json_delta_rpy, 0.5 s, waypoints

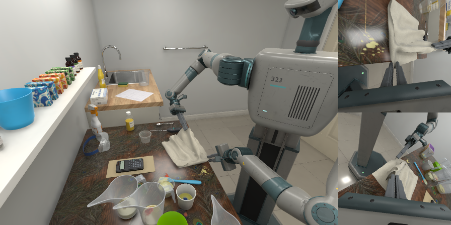R 13 -482 893, 39 70 -60, 89 -12 44, 3. L 98 -272 811, -37 -64 -67, -33 -58 74, 10. Camera 862 -38 1508, -73 -50 -46, -56 83 0

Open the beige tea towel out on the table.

{"right": {"position": {"x": 0.0, "y": 0.1, "z": 0.1}, "grip": 0.03}, "left": {"position": {"x": 1.1, "y": 1.5, "z": 2.5}, "rotation": {"roll": 0.1, "pitch": 0.0, "yaw": 0.0}, "grip": 0.04}}
